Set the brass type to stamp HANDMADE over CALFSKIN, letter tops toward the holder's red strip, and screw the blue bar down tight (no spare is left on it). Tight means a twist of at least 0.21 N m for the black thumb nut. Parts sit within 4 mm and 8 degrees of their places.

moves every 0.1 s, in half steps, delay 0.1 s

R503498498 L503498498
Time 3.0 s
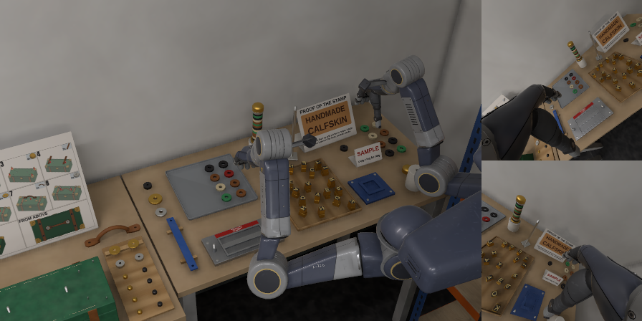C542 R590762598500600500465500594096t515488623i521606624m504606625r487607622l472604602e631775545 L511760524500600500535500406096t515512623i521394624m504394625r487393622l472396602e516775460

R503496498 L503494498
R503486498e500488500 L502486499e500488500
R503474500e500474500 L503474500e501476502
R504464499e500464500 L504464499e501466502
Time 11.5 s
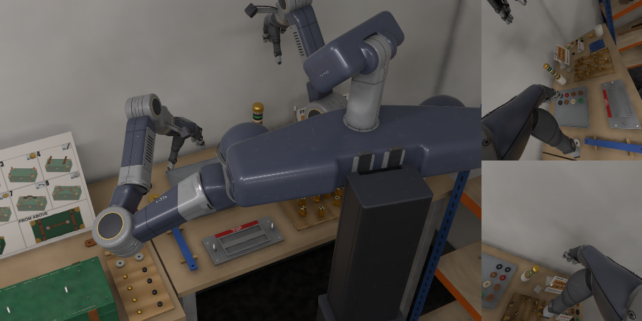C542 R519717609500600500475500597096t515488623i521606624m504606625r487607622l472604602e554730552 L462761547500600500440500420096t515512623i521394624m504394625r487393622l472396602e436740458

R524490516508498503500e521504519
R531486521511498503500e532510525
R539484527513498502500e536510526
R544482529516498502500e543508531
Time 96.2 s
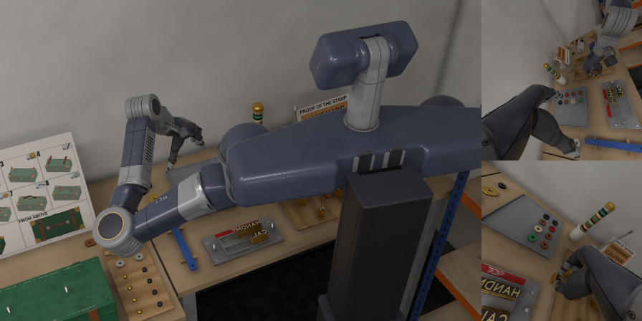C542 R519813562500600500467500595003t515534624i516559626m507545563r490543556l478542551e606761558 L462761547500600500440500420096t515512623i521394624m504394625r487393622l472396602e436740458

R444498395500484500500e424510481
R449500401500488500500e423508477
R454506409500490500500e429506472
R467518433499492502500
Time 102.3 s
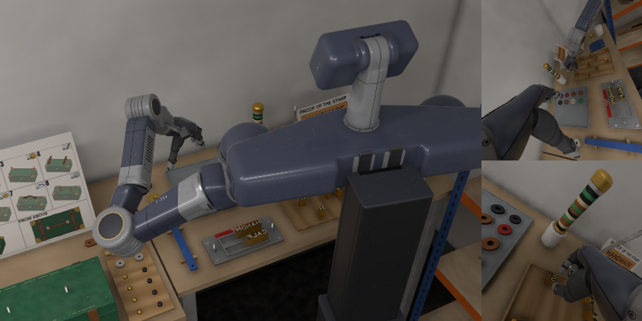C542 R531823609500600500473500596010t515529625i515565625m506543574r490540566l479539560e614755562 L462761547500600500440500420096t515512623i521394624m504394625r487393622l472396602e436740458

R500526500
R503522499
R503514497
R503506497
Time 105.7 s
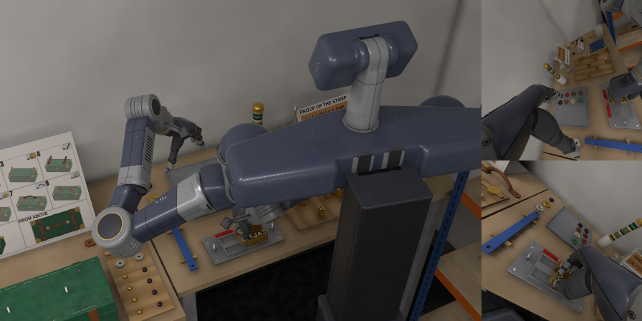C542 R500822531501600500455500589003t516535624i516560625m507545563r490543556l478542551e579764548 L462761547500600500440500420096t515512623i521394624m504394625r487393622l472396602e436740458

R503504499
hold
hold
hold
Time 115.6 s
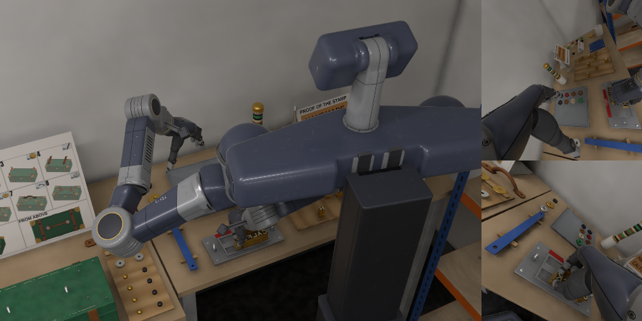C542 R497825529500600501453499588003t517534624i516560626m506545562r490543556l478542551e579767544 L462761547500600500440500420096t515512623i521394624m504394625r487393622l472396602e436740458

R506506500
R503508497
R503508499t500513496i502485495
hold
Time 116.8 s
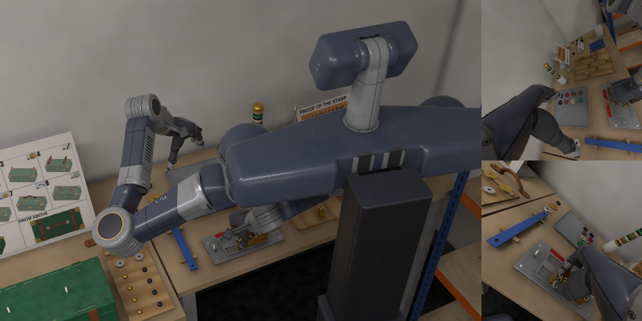C542 R498827530499600504448496585007t516531624i515562626m506545562r490543556l478542551e581768544 L462761547500600500440500420096t515512623i521394624m504394625r487393622l472396602e436740458

Rt500498500i499503500m500500501r500500501l500500501
Ri500502499m500498504r500499504l501498503
Rt499500500i500501499m500499508r500497505l501497504
Rm500499505r500498506l500499503
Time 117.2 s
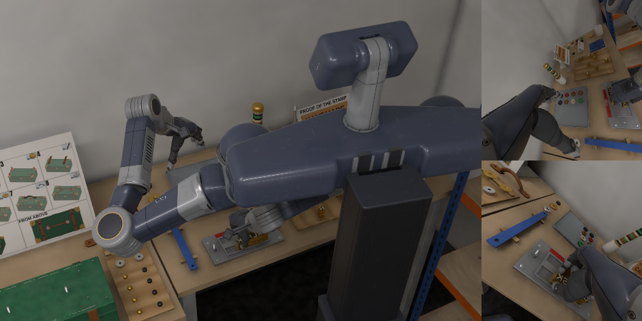C542 R498827530499600504448496585010t516529624i515565626m506544565r490542558l478541553e581768544 L462761547500600500440500420096t515512623i521394624m504394625r487393622l472396602e436740458

Rr500499503l500499502
Ri500499500m500499504r500500502l500500502
R502488501498500499500r500500502
R502466501495500496500l500500502
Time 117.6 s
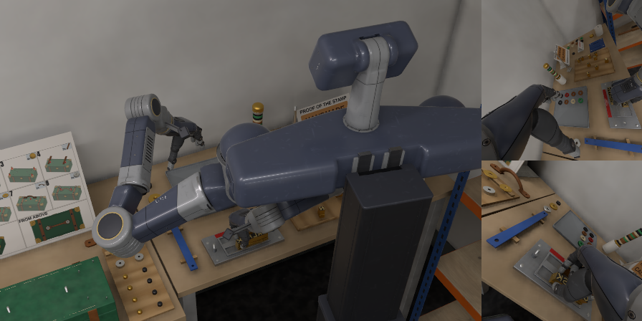C542 R498827530499600504448497585010t515529625i515566625m506543570r490540562l478540556e581768544 L462761547500600500440500420096t515512623i521394624m504394625r487393622l472396602e436740458

R503450516495496496500m500500502r500500502
R505448546496488499500m500501502r500500502l500500502e521476537
R511456576498480499500r500500502e544470550
R522468599500472500500e568470554
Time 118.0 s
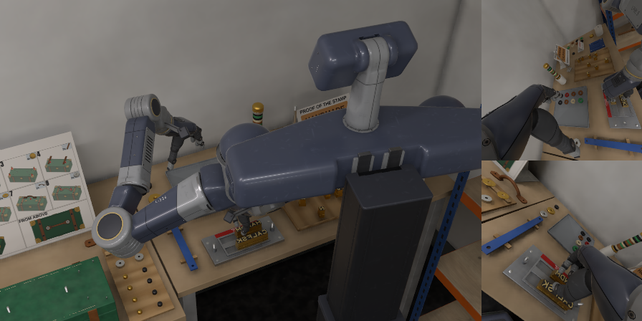C542 R498817537501600501443500582010t515529625i515565625m506543573r490540565l478540558e583765549 L462761547500600500440500420096t515512623i521394624m504394625r487393622l472396602e436740458

R533476610500466500500l501500501e585468552
R541480610500460500500e593462548
R549482605499456502500e595452543
R560486600499454502500e595442538
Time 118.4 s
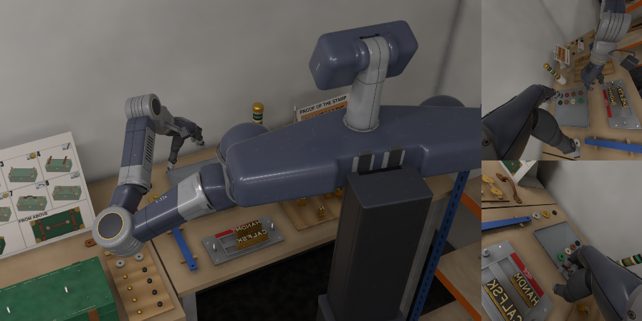C542 R505812561501600501423501564010t515529625i515565625m506543574r490540566l479540559e600758560 L462761548500600500440500420096t515512623i521394624m504394625r487393622l472396602e436740458

R567488597500452500500
R573490588500452500500
R573490580500454500500
R574492571500458500500
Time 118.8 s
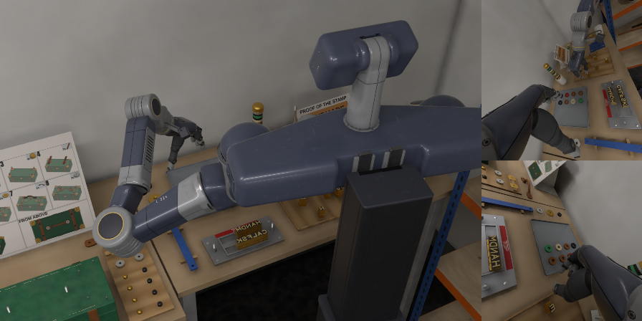C542 R520810581501600501406501533010t515529625i515565625m506543574r490540566l479540559e619744567 L462761548500600500440500420096t515512623i521394624m504394625r487393622l472396602e436740458

R574494565500460500500
R580498561497460501500
R589500560497458501500
R596504558497456501500
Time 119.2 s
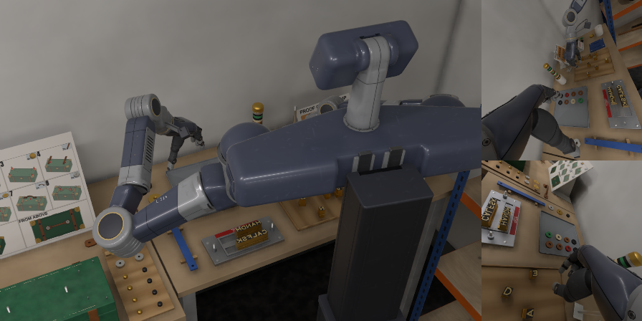C542 R537809596501600501400501504010t515529625i515565625m506543574r490540566l479540559e630738567 L462761547500600500440500420096t515512623i521394624m504394625r487393622l472396602e436740458

R601508556500458500500e510512491
R597514550500464500500e501504498
R588520545500472500500e491506501
R571528532500480500500e487508502
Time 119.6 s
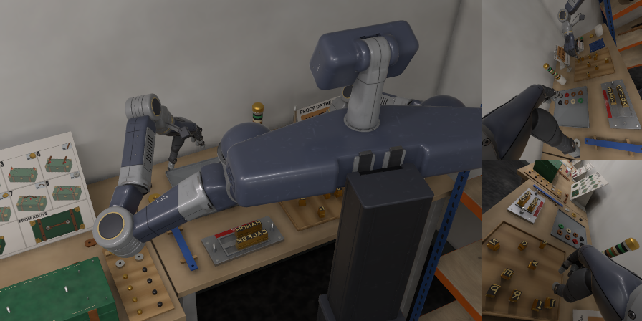C542 R558812608500600500403500476010t515529625i515565625m506543574r490540566l479540559e634742564 L462761548500600500440500420096t515512623i521394624m504394625r487393622l472396602e436740458

R554536522501486498500
R532538512
R514536503
R503524499
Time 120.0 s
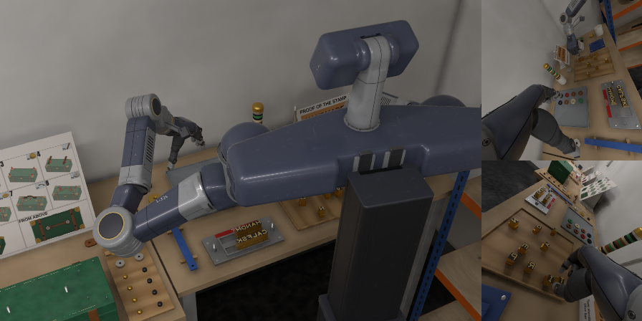C542 R567819613500600500405500468010t515529625i515565625m506543574r490540566l479540559e631744564 L462761548500600500440500420096t515512623i521394624m504394625r487393622l472396602e436740458

R501510498
hold
hold
hold
R498506495
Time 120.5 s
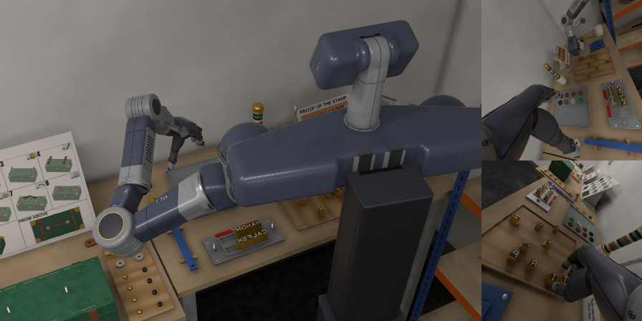C542 R567822613500600500405500468010t515529625i515565625m506543574r490540566l479540559e629746563 L462761548500600500440500420096t515512623i521394624m504394625r487393622l472396602e436740458

R495514492500498500500
R495522492
R499524496
R503522499
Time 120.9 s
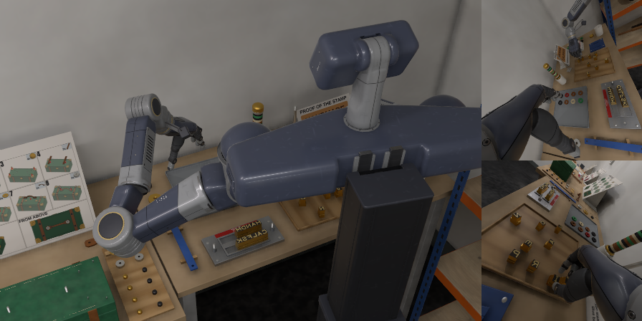C542 R566826612500600500406500467010t515529625i515565625m506543574r490540566l479540559e628747563 L462761548500600500440500420096t515512623i521394624m504394625r487393622l472396602e436740458

R501516498
hold
hold
R503498499
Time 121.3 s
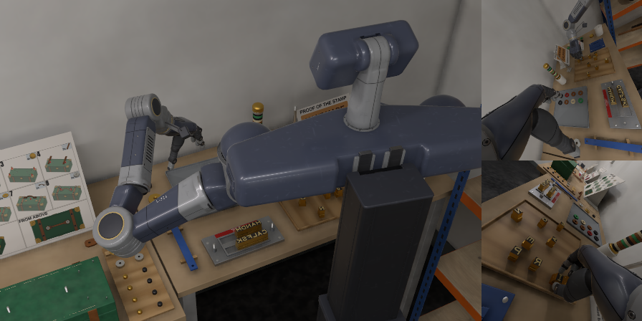C542 R566829612500600500406500467010t515529625i515565625m506543574r490540566l479540559e626749563 L462761548500600500440500420096t515512623i521394624m504394625r487393622l472396602e436740458

hold
Rt500505500i500496500
hold
Rt500505500i501495500
Rt500505500i501495500
Rt500503499i500497499
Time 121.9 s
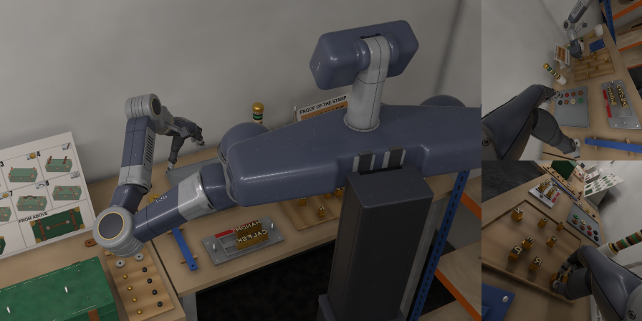C542 R566829612500600500405500467005t515533625i516562626m506543574r490540566l479540559e626749563 L462761548500600500440500420096t515512623i521394624m504394625r487393622l472396602e436740458

Rt501508497i501492497m500500498r500500498l500500499
R501494496t501513495i502487495m500500497r500500497l500500497
R501472496499500502500t501515495i502486495
R497450497501502503500m500500497r500500497e526476505
R472444488501508503500m500500497r500500497l501501498
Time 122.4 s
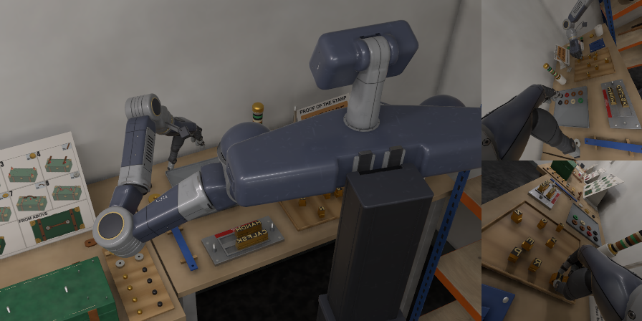C542 R566826612500600500405500467003t515534624i516560625m506544572r490540563l479540557e627749563 L462761548500600500440500420096t515512623i521394624m504394625r487393622l472396602e436740458

R444450473500514500500m500500497l501501498
R413464458498524499500m500500497r500500497l501501498
R393478449500534500500m500500497l500500498e494494506
R388486438500540500500m500500497r500501497l500500498e488488510
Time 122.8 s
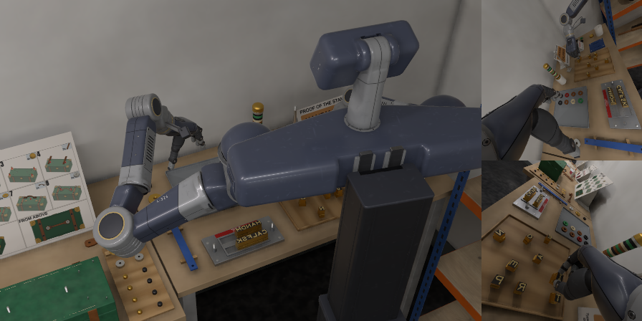C542 R555816607500600500402500478003t515534624i516560625m507544568r490540561l479541555e632745563 L462761547500600500440500420096t515512623i521394624m504394625r487393622l472396602e436740458

R394488434500544500500e479480518
R407490434499544502500m500500497r500501498l500501498
R417490434499542502500e467494514
R424490434499540502500e463530497
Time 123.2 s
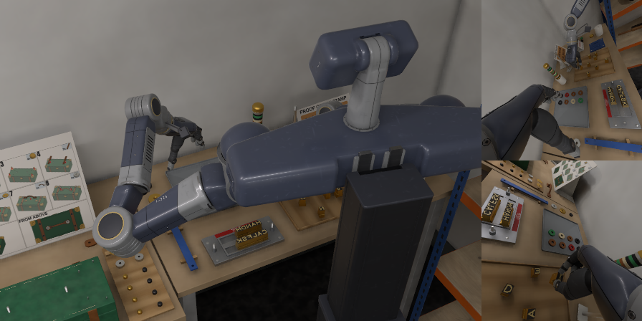C542 R532814593500600500400500509003t515534624i516560625m507544565r490541558l479541552e627741567 L462761547500600500440500420096t515512623i521394624m504394625r487393622l472396602e436740458

R429492432499542502500m500501498r500501499e455548488
R431492431502544501500
R431490420502548501500
R428490406502552501500r499501499
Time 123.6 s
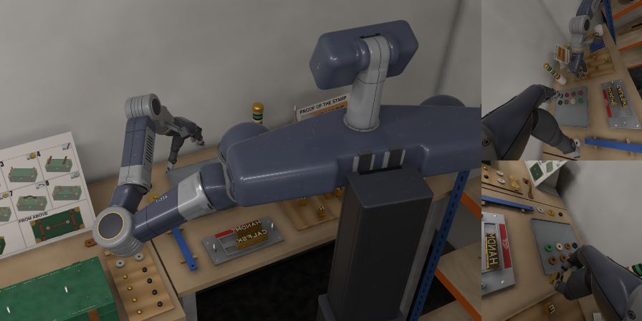C542 R516812579500600499408500539003t515534624i516560625m507545563r490542557l478542551e618749565 L462761548500600500440500420096t515512623i521394624m504394625r487393622l472396602e436740458

R431492396502554501500e397552467
R437496390500552500500e388538464
R448498385500548500500e388530457
R457502383500544500500e389522449
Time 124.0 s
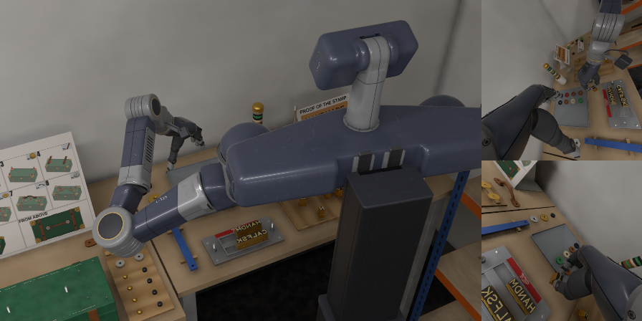C542 R500811557499600500429500570003t515534624i516560625m507545562r490542556l478542551e597760558 L462761547500600500440500420096t515512623i521394624m504394625r487393622l472396602e436740458

R469508387500536500500e403516446
R478516394500528500500e418512443
R491532425502520501500e450512455
R502550460500510500500e481514470
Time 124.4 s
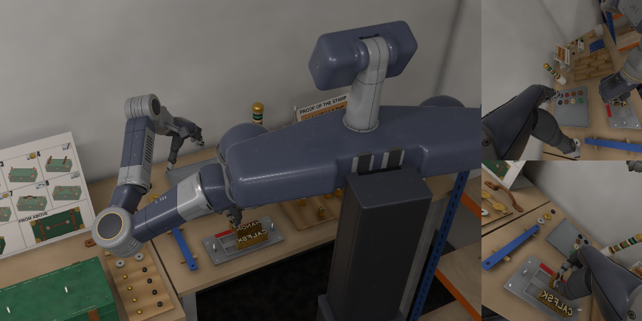C542 R493813533499600500451500587003t515534624i516560625m507545562r490542556l478542551e576764546 L462761547500600500440500420096t515512623i521394624m504394625r487393622l472396602e436740458

R506552489500504500500e500514483
R507542498e505510491
R506522500
R504508499
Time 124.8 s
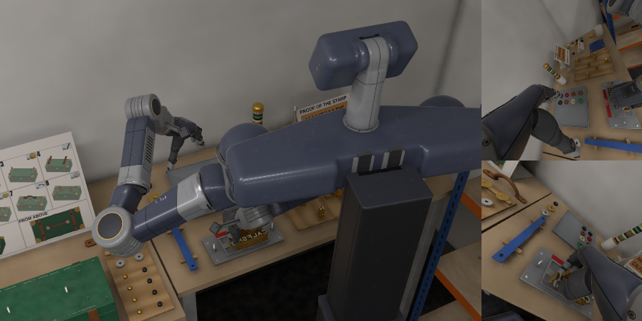C542 R493823528499600500456500590003t515534624i516560625m507545562r490542556l478542551e574767541 L462761548500600500440500420096t515512623i521394624m504394625r487393622l472396602e436740459

hold
hold
hold
hold
R506498500t503514496r500501500
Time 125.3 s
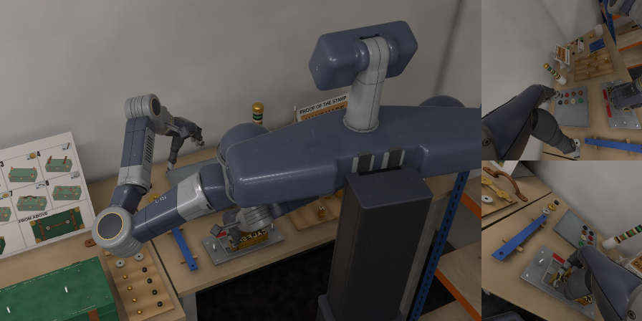C542 R493824528499600500455500589003t515534624i516560625m507545562r490542556l478542551e575767541 L462761547500600500440500420096t515512623i521394624m504394625r487393622l472396602e436740458

R510500502502502501500
R508504501
R504506499502502501500
R503508499
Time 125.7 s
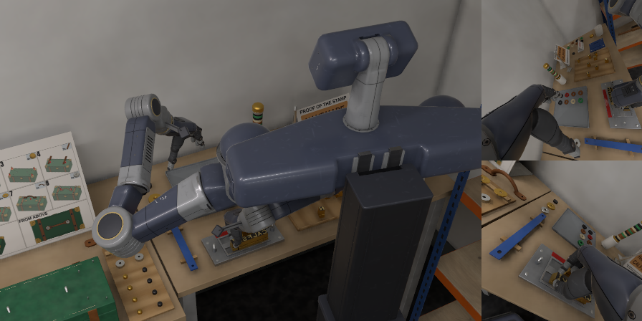C542 R494825528499600501456499590003t516534624i516560625m507545562r490543556l478542551e576768541 L462761547500600500440500420096t515512623i521394624m504394625r487393622l472396602e436740458

R503508499
hold
R503500499
hold
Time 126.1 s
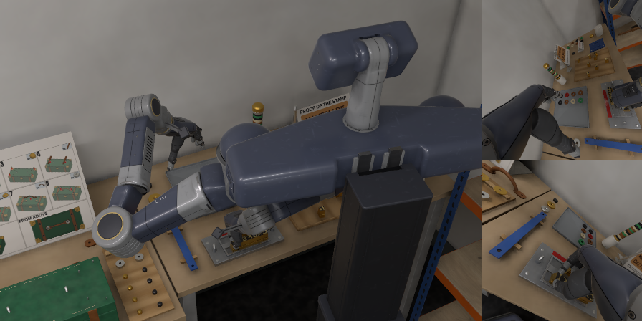C542 R494827528499600501457498590003t516534624i516560625m507545562r490543556l478542551e576768541 L462761547500600500440500420096t515512623i521394624m504394625r487393622l472396602e436740458

hold
Rt500508498i501492498
Rt500501500i500499500
Rt500499500i500501500
Rt500498500i500502500
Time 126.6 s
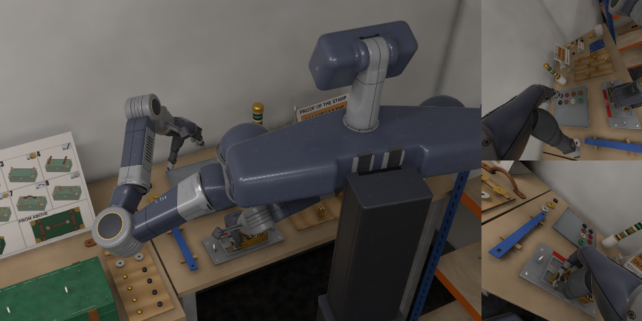C542 R494827528499600501457498590005t516533625i515561626m507545562r490543556l478542551e576768541 L462761547500600500440500420096t515512623i521394624m504394625r487393622l472396602e436740458

Rt500497500i500503500
hold
Rt500497500m500500501r500500501l500500501
Rm500499505r500498503
Rm500497506r500497504l501498505
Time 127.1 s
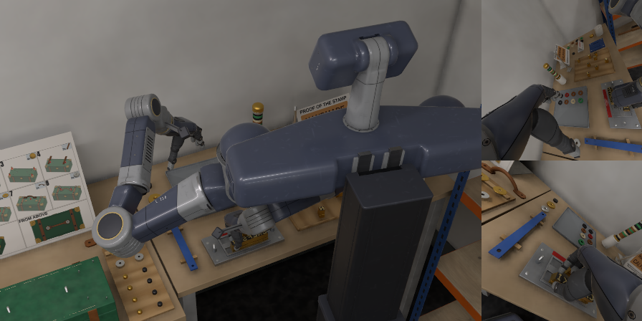C542 R494827528499600501457498590010t516530625i515564626m507545563r490543557l478542552e576768541 L462761547500600500440500420096t515512623i521394624m504394625r487393622l472396602e436740458

Rt499499500m500500506r500498507l500499503
Rt499500500m500500503l501497504
Rm500500502r500500504l501498503
R503490499m500500502r500500502
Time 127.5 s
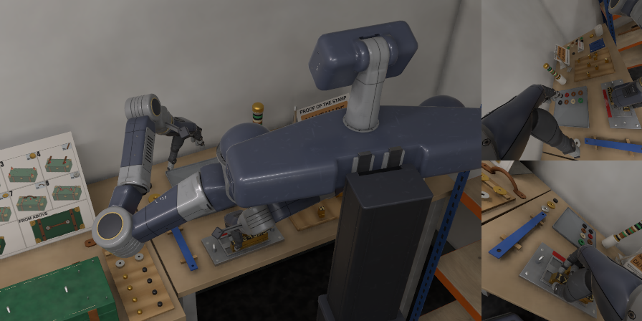C542 R494827528499600501457498590010t515529625i515565626m507544569r490540564l478539556e576768541 L462761547500600500440500420096t515512623i521394624m504394625r487393622l472396602e436740458

R503470499498500499500r500500502l500500502
R512456507m499500502
R541456523498504499500m499500502e534498523
R570468536498506499500m500500502l500501501e565506527
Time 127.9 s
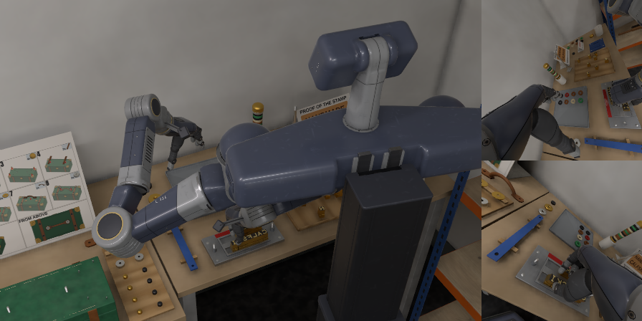C542 R496820529499600500457499590010t515529625i515565626m506543571r490540566l479538559e577768542 L462761547500600500440500420096t515512623i521394624m504394625r487393622l472396602e436740458

R592480546500508500500m500500502e589514524
R603490552500510500500m500500502e602514518
R606494555501510498500e608508513
R604496554501510498500e607500509
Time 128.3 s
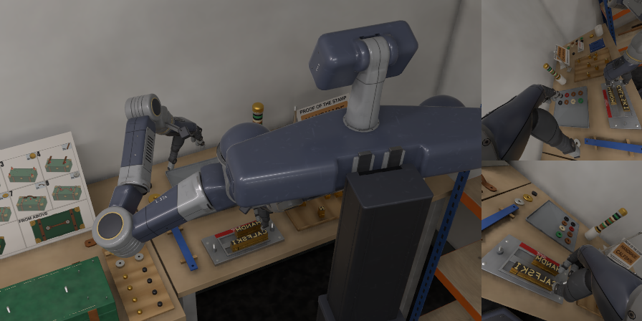C542 R516816540499600500463500593010t515529625i515565626m506543573r490540566l478539559e595770547 L462761548500600500440500420096t515512623i521394624m504394625r487393622l472396602e436740458

R604496554501512498500e605488508
R604498554501512498500e605476508
R603500556501512498500e605466508
R600502553501510498500e600460504
